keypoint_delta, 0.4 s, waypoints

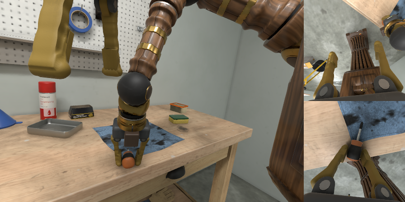R -43 243 371, -4 97 25, 99 0 17, 34. L -71 1 177, 0 100 0, 17 0 99, 100. Camera 265, 2 20 98, 100 -9 0

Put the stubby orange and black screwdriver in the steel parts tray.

R494475505505498500485499502 L500500500500500500500500500
